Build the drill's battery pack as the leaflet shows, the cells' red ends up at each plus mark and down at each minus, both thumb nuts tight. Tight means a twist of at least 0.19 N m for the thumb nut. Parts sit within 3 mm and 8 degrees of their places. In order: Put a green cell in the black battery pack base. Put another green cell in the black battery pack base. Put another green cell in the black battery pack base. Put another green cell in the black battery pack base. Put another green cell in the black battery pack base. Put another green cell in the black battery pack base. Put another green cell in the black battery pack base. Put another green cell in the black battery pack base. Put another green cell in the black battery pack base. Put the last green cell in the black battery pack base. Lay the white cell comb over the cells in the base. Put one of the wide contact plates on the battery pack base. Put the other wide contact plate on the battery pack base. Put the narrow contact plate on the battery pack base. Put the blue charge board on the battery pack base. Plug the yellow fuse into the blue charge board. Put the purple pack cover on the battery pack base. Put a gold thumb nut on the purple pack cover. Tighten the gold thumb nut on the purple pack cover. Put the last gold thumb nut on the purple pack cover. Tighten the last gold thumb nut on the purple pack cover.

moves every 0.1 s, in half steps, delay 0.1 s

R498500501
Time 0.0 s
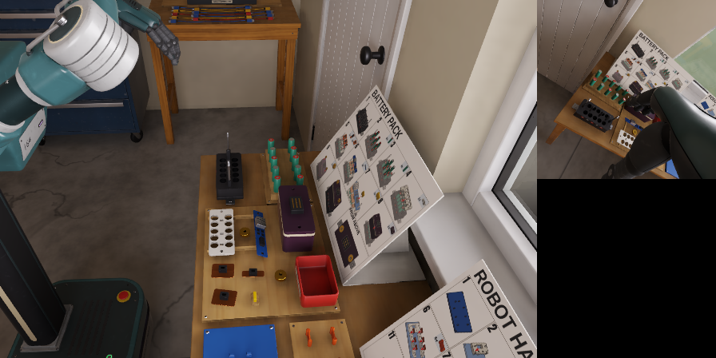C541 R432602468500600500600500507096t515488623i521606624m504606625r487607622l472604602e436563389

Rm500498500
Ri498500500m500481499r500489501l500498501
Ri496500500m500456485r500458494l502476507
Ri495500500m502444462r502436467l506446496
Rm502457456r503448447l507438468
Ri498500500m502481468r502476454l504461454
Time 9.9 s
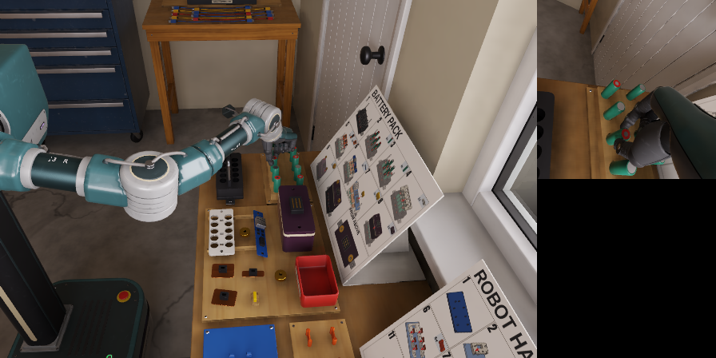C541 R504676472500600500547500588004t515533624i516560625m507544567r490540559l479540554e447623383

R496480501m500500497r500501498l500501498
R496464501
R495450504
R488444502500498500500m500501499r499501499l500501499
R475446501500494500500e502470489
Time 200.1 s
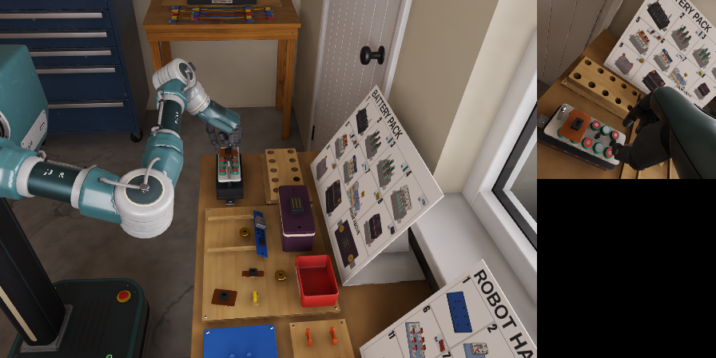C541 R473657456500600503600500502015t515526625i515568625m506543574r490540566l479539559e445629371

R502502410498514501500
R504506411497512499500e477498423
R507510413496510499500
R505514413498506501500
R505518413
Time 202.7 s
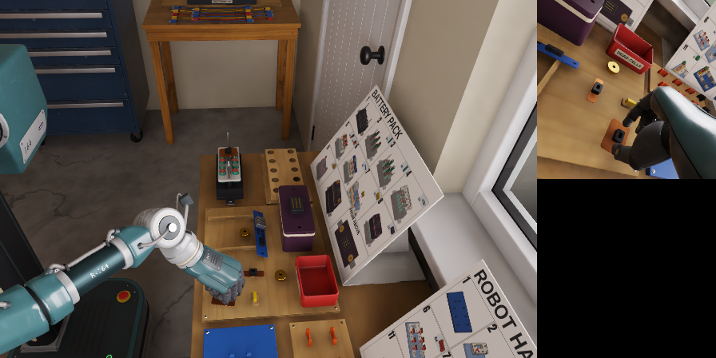C541 R478686371499600500599501489015t515526625i515568625m506543574r490540566l479539559e400627311

R495502504
R495502504
hold
hold
R498500501
R498502501
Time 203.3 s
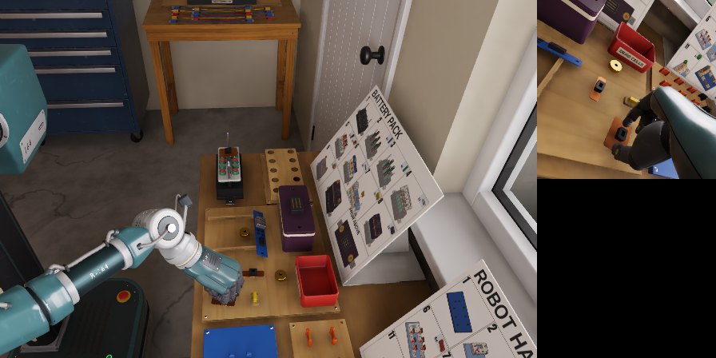C541 R478686372499600500599501489015t515526625i515568625m506543574r490540566l479539559e399628311

hold
hold
R499500503
hold
R498502501
hold
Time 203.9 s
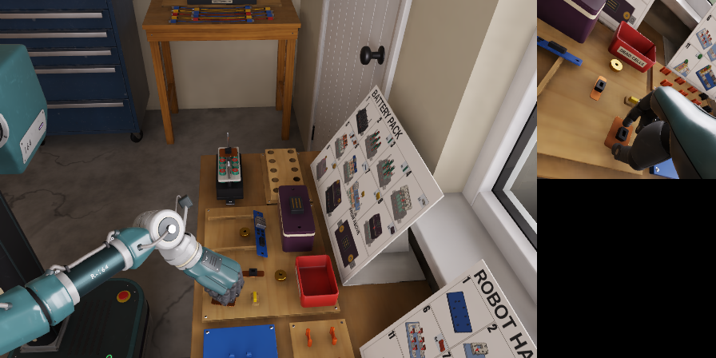C541 R478687372499600500599501489015t515526625i515568625m506543574r490540566l479539559e399628311

R498500501
Ri500500501
R498502501
hold
R498498501
hold
R499500503
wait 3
Rt500504500i500496500
Rt500507500i501493500
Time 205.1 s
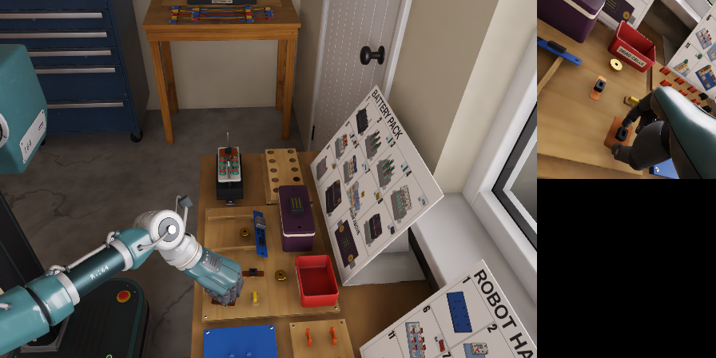C541 R478687372500600500599500489014t515526625i515568626m506543574r490540566l479539559e399628311

hold
Rt500506499i501492499
Ri500497499
Rt500505498i500494498r500500499
Rt500509497i501492497m500500497r500500497l500500497
hold
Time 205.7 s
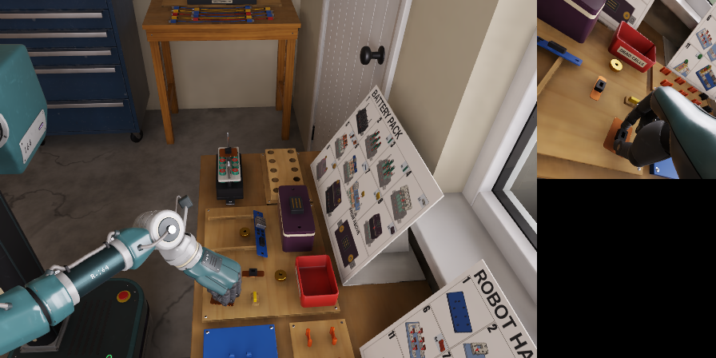C541 R478687372500600500599500489005t515532624i515561625m506543574r490540565l479539559e400628311

Ri501492498m500500497r500500497l501500497
Rt501508498m500500497r500500497l501501498
Rm500500497l501501498
Rm500500497r500500497l500500498
Rm500500497r500500497l500500498
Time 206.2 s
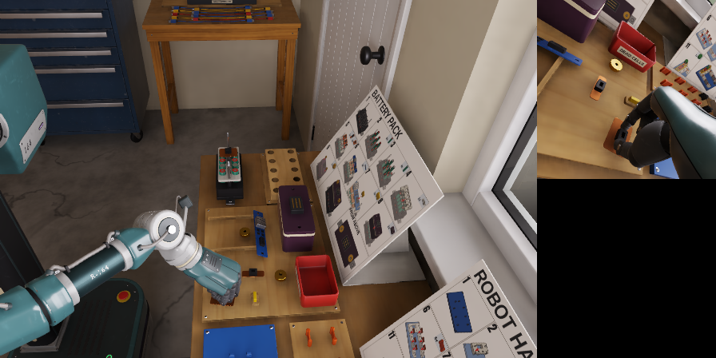C541 R478687372500600500599500489005t515532624i515561625m507543569r490540561l479540555e399628311

hold
Rm500500497r500501498l500501498
hold
hold
Rm500501499r500501499
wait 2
R499494503
R498486505
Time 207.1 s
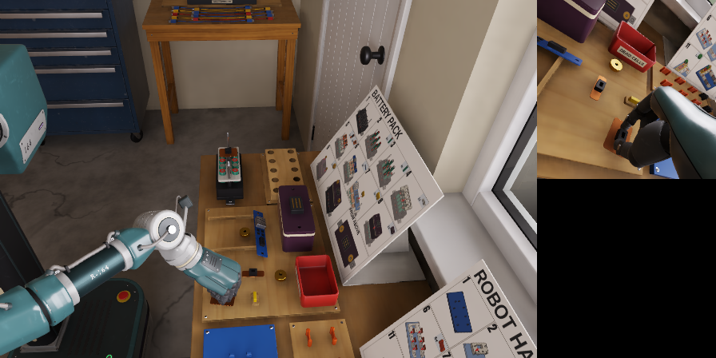C541 R478687372500600500599501489005t515532624i515561626m507544565r490542558l479541552e400628311

R497478510
R498474511
R498466511
R498458513
R497450516
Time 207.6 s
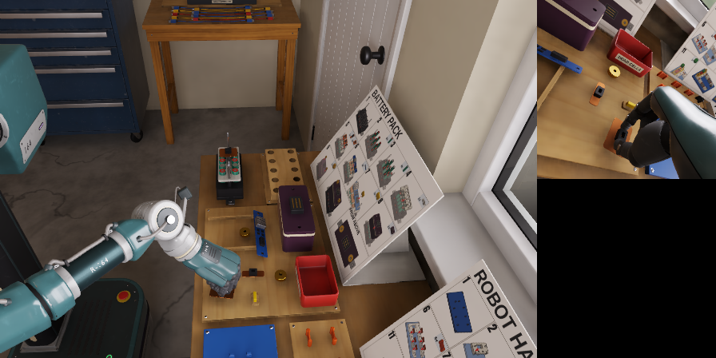C541 R478682373500600500599500489005t515532624i515561626m507545565r490542558l479541552e400627312

R497446520
R496440525
R496438529
R496438537
R496444548
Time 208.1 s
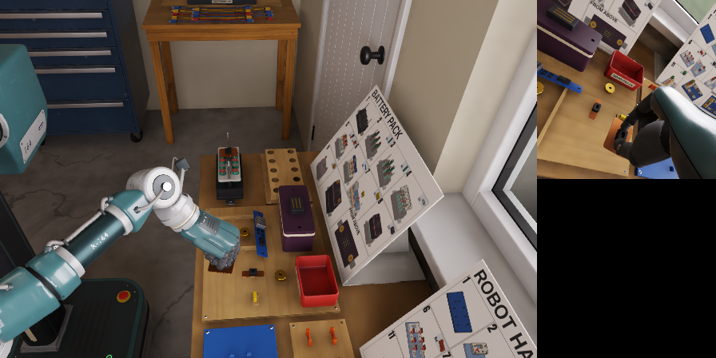C541 R477665380500600500599500489005t515532624i515561626m507545565r490542558l479541552e407624314

R496458559500498500500e544494529
R494472566500496500500
R493482570500494500500
R496490572500492500500
R498498571500494500500
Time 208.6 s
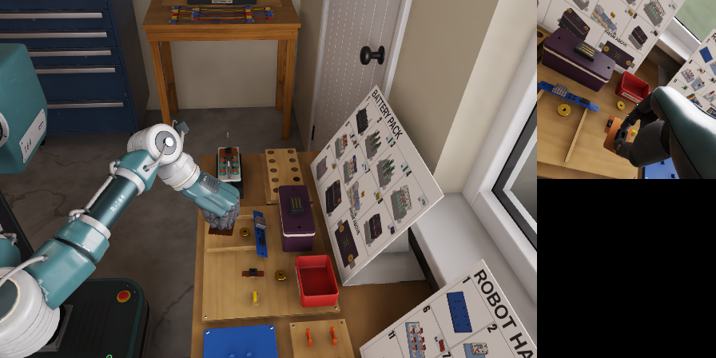C541 R476656397500600500600500493005t515532624i515561626m507545565r490542558l479541552e420625325

R496500572500496500500
R495500574500494500500e543504548
R493500575500494500500
R494500572500496500500
R494498572502496499500
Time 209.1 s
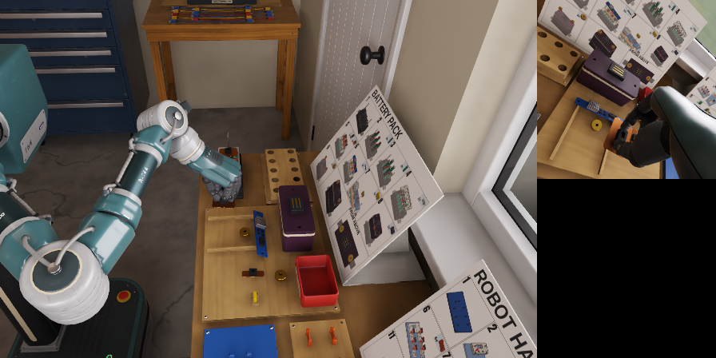C541 R476657416499600500600501498005t515532624i515561626m507545565r490542558l479541552e432627339

R494498572502494499500
R494498572499494498500
R495498574499496498500e531498561
R495498574500496500500
R495498574500494500500
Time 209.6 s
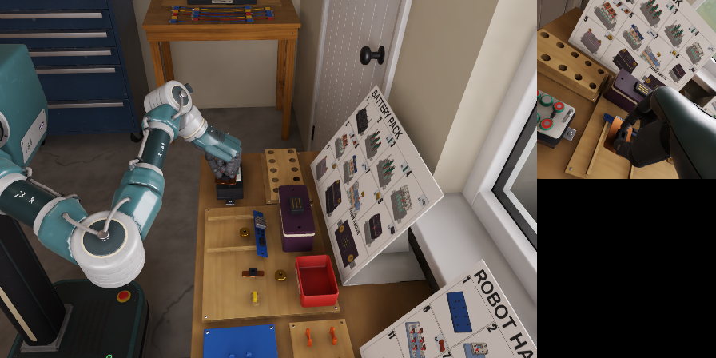C541 R475656436500600501600500502005t515532624i515561626m507545565r490542558l479541552e441627356

R495500574500494500500
R494500572502496499500
R493500568502496499500
R494500566500494500500e511492555
R495502563500494500500
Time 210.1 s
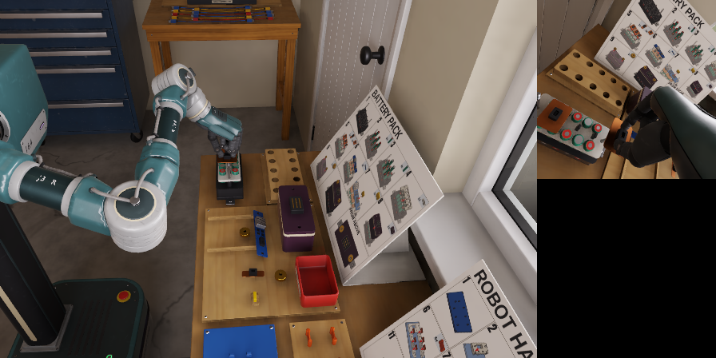C541 R474656455499600501600501507005t515532624i515561626m507545565r490542558l479541552e446627373

R494514553
R495528538
R497534520
R498534507
R498530501
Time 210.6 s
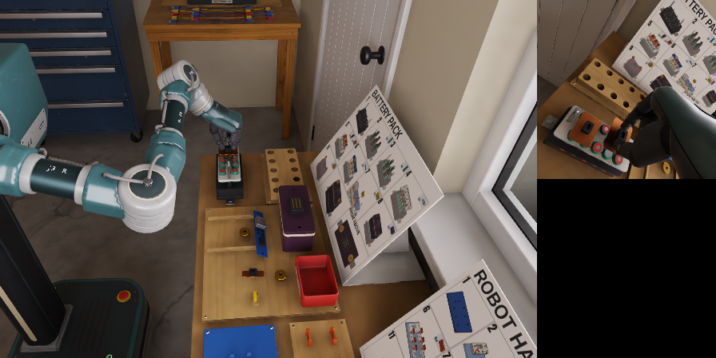C541 R474663465499600501600501509005t515532624i515561626m507545565r490542558l479541552e446630380

R497524499
R498516501
R498508501
hold
hold
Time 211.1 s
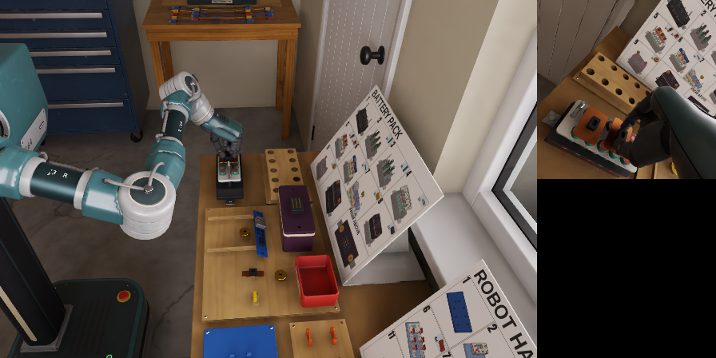C541 R474668465499600501600501509005t515532624i515561626m507545565r490542558l479541552e445633380

hold
R499500503499498498500
hold
R501502502500498500500
R500504500
R497504499
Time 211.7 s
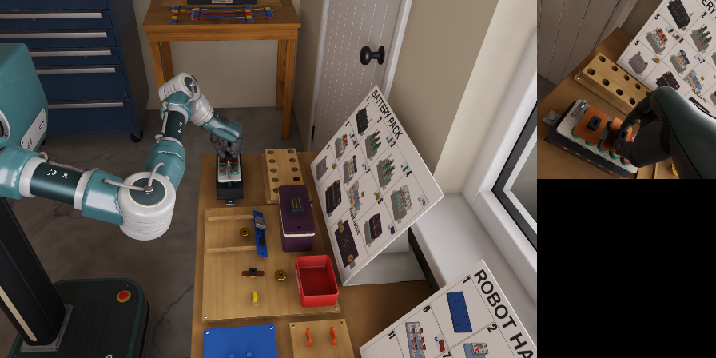C541 R474668465500600501599500511005t515532624i515561626m507545565r490542558l479541552e445633379

hold
R498504501
hold
R499504503
R498504501
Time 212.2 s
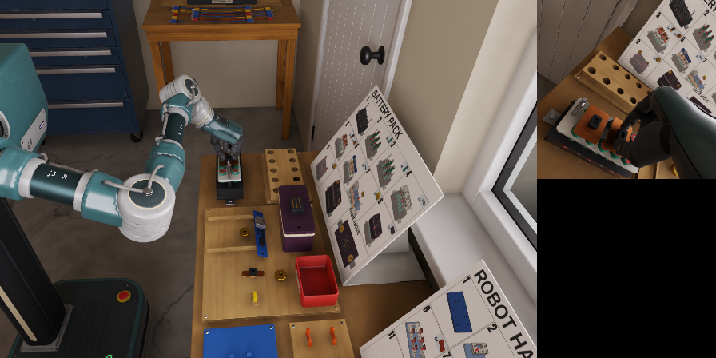C541 R474669465500600501599500511005t515532624i515561626m507545565r490542558l479541552e445633379

R498506501
R499504503
R499504503
hold
R498502501
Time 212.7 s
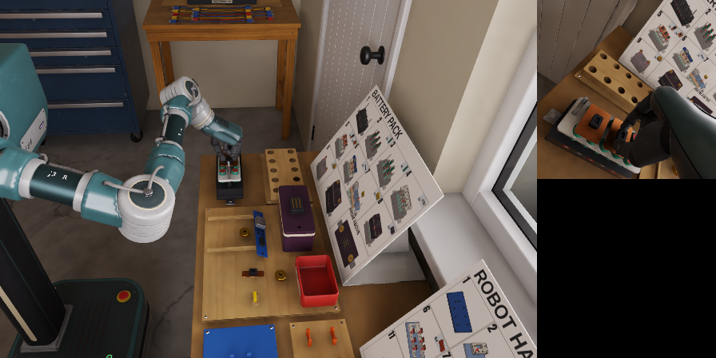C541 R474670465500600501599500511005t515532624i515561626m507545565r490542558l479541552e444634379

R498502501
R498502501
R498502501
R498502501
R499504503
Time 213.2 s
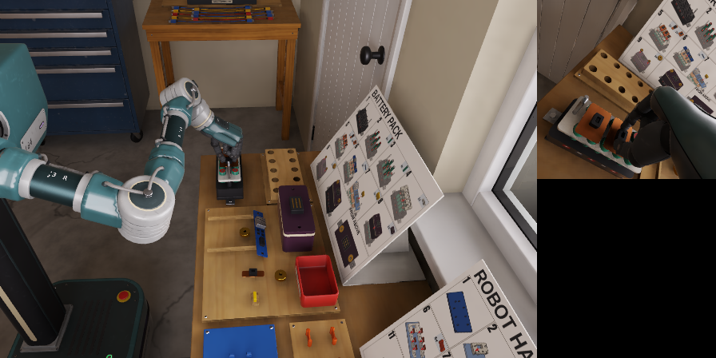C541 R474671465500600501599500511005t515532624i515561626m507545565r490542558l479541552e444634379

hold
R498500501
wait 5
R499498503t500504499i501496499
Rt500501500i500499500
Rt500499500i500501500
Rt500499500i499502500
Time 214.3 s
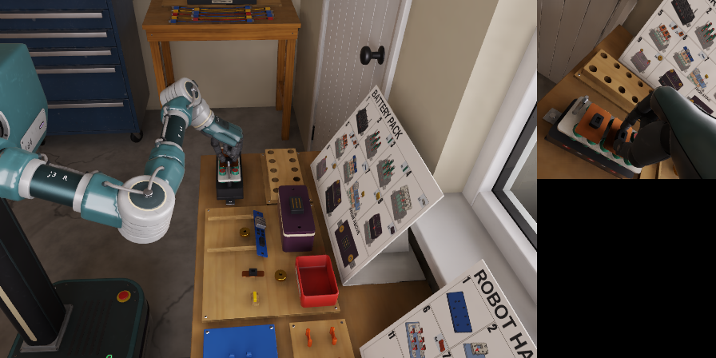C541 R474671465500600501599500510008t515530625i515561626m507545565r490542558l479541552e444634379

Rt500498500i499502500
Rt500498500i499503500
Rt500495500i500505500m500500502r500500502l500499502
Rt500497500m500501504r500498503
Rm499501505r500499506l500499505
hold
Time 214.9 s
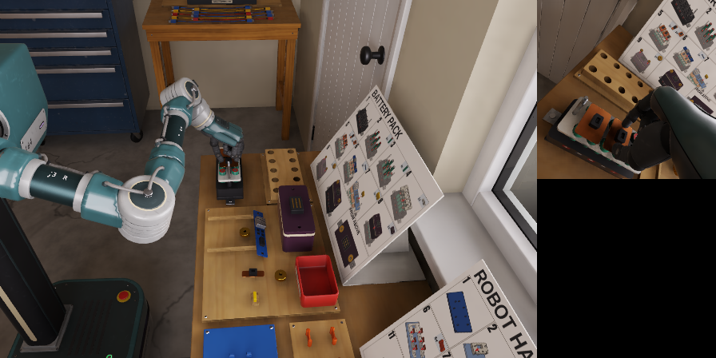C541 R474671465500600501599500511015t515526625i515567626m507545568r490540561l478540554e444634379

R498496501m500498505r500500504
R496486501m500498504l500500502
R496472501m500499504r500500502
R499454503l501499502
R503444497
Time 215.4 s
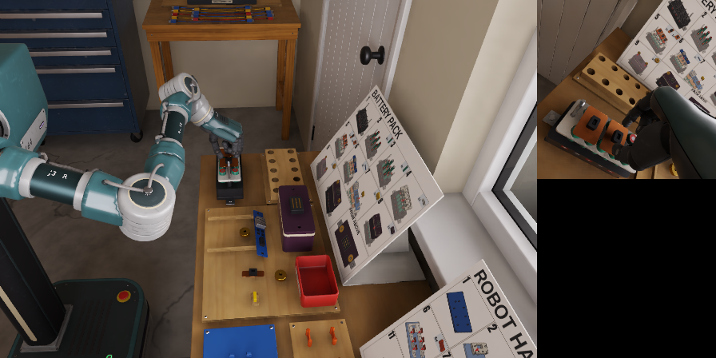C541 R474665465500600501599500510015t515526625i515568626m506543574r490540565l478539559e445632380

R511450471496502499500
R518464443494504500500
R524482425491504499500e497480444
R527496420491504499500
R528504418491506499500
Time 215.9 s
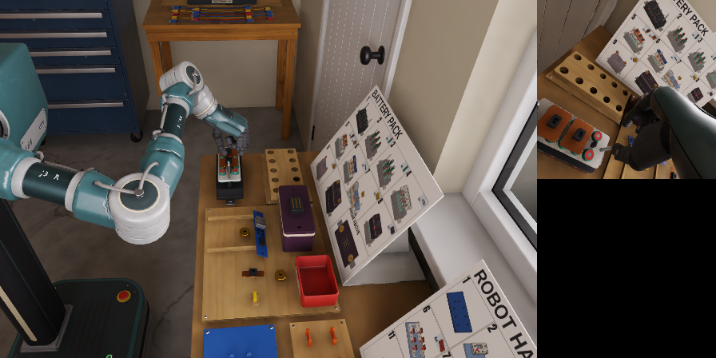C541 R480657449500600495600500508015t515526625i515568626m506544574r490540566l479539559e445626369

R525508417492506501500
R523512415494504500500
R521516416494502500500e475500430
R519524417496502499500
R517528417
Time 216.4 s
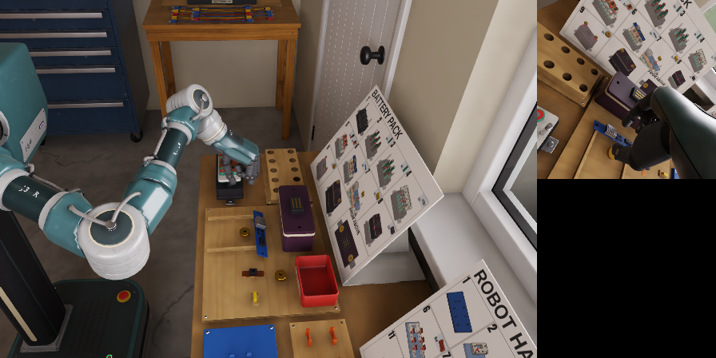C541 R486661426500599490600501504015t515526625i515568626m506544574r490540566l479539559e438627350

R513528419
R511526419
R514524421e458498436
R516524420
R516528420
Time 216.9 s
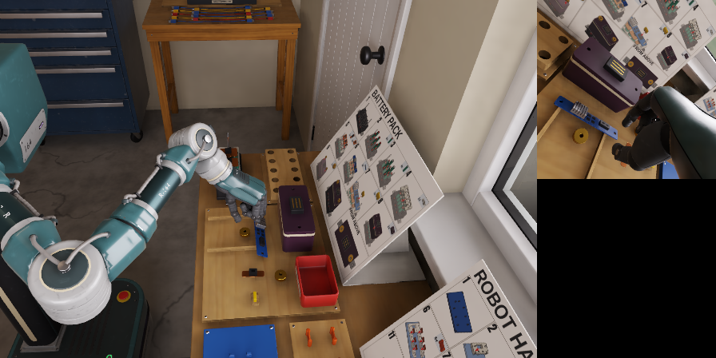C541 R490668403500599490600500504015t515526625i515568626m506544574r490540566l479539559e427628333

R513536423
R508544440
R504550458
R500550477
R498542488
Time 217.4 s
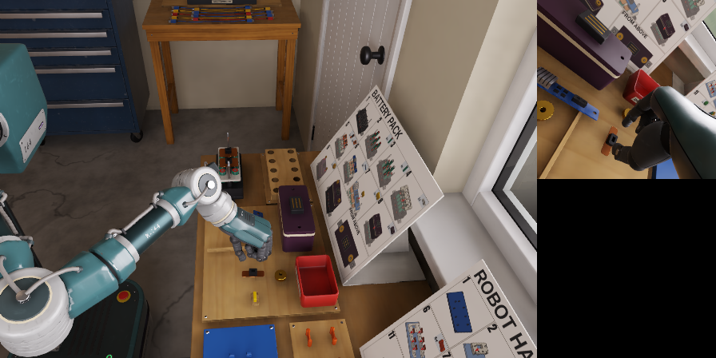C541 R493681388500599490600501504015t515526625i515568626m506544574r490540566l479539559e418631325

R498528494
R499514496
R497506499
hold
hold
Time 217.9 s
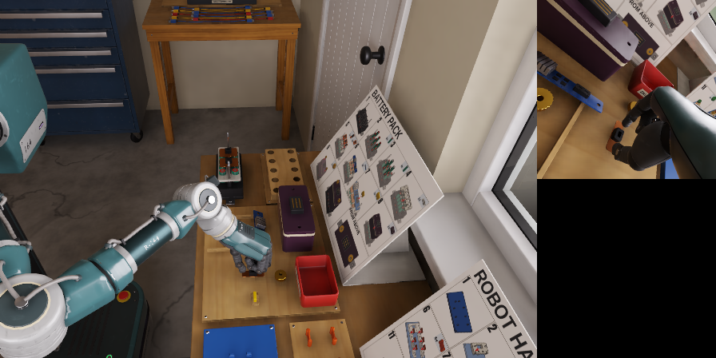C541 R493685387500599490600500504015t515526625i515568626m506544574r490540566l479539559e417633325

R499498503
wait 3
Rt500502500i500498500
R499500503e502494499
R501504502
R500504500
R498504501
R499504503
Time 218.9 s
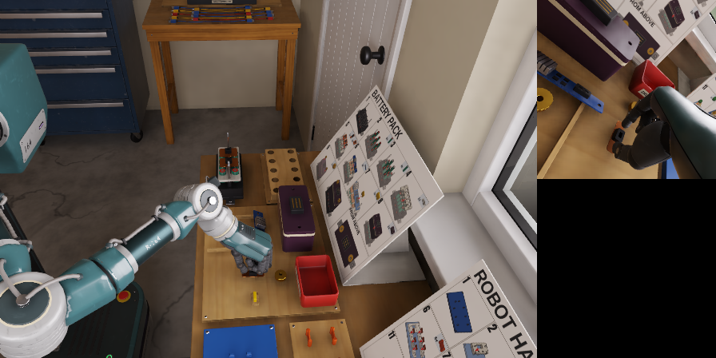C541 R493686387500599490600500504012t515528625i515566626m506544574r490540566l479539559e418632325

R499504503
hold
R498500501
R498500501
R498502501
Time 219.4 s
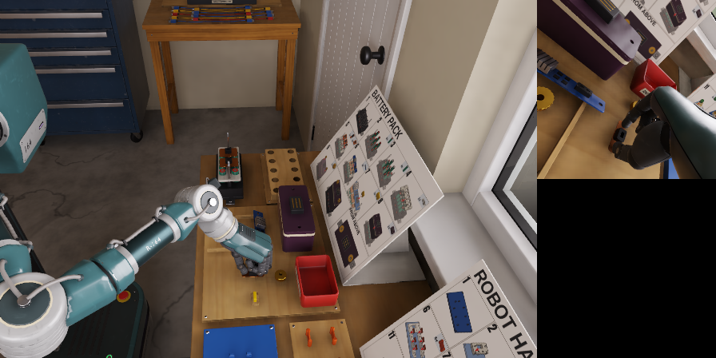C541 R493687387500599490600500504012t515528625i515566626m506544574r490540566l479539559e418632325

hold
hold
hold
R498502501
hold
hold
R498498501i499501499
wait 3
Ri500500501
hold
Rt500506500i501497501
Ri501494500
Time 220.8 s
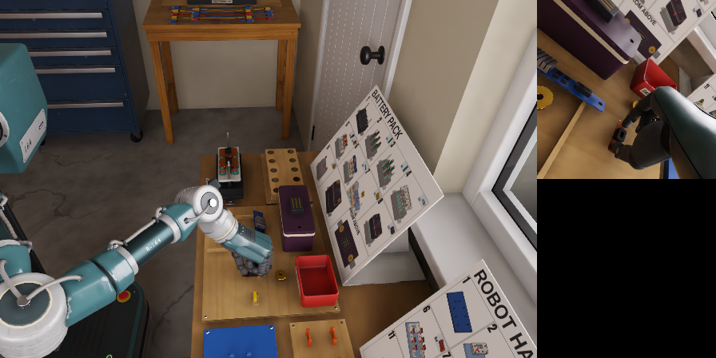C541 R493687387500599490600500504012t515528625i515567626m506544574r490540566l479539559e417633325

Rt500506500i501493500
Rt500506500i500493500
Rt500504499i500496499
Rt501509497i501492497m500500498r500500498l500501498
Rm500500497r500500497l500500497
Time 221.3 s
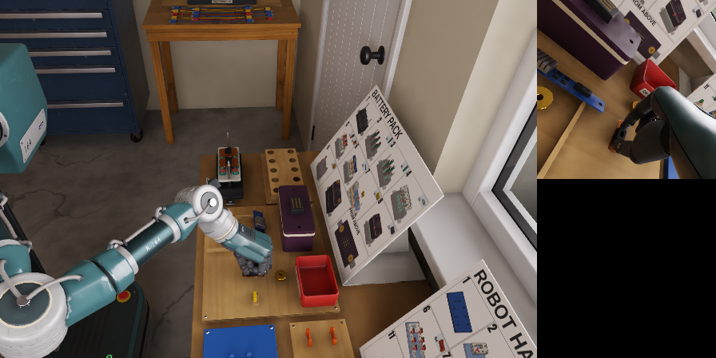C541 R493687387500599490600500504005t515533625i515562626m506544574r490540565l479539559e417633325

Rt501511497i502490497
Rm500500497r500500497l500500497
hold
Rm500500497r500500497l501501498
Rm500500497r500500497l501501498
hold
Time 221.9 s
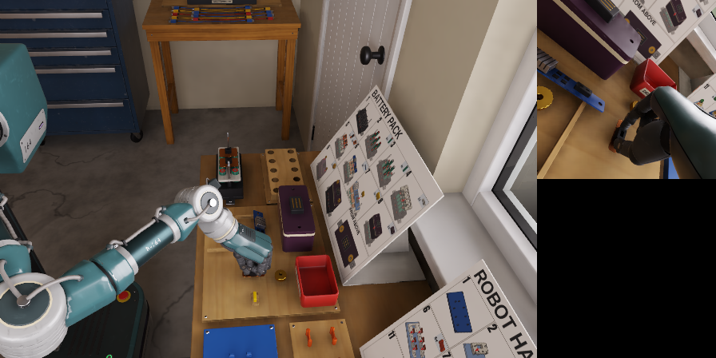C541 R493687387500599490600500504004t515533625i516562626m506544569r491540561l479540555e417633325

Rm500500497r499501498l500501498
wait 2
Rm500500498r500501499l500501500
R499496503
R499494503
R497492503
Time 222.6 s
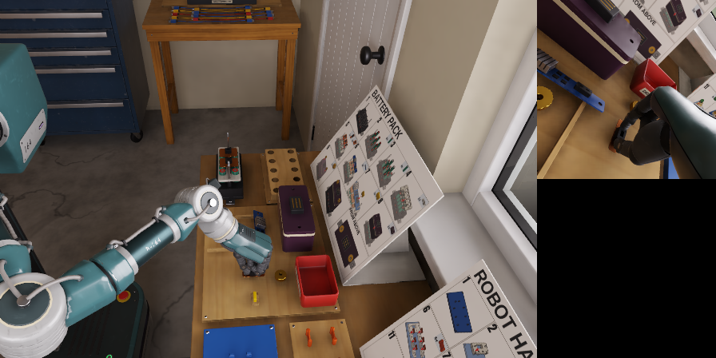C541 R493687387500599490600500504004t515534625i516562626m506544564r490542558l479542552e418632325

R497490503
R498488501
R498488501
R498490501
R498492501
